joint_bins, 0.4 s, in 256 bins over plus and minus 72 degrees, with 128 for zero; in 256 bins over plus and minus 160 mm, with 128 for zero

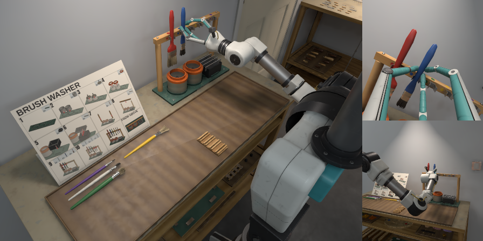R joints 11 45 6 102 -141 20 -81, 729 -398 307, 100 4 5, 4 -100 -3, 14, tips 0 -18 199, 9 7 198, -9 7 197. Torso joints 382. Base. Camera -30 386 851, 49 -50 -72, -70 -71 2

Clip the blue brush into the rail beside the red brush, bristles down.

128 128 128 128 128 128 128 28 128 120 130 130 133 128 126 133 129 128 128 128 128
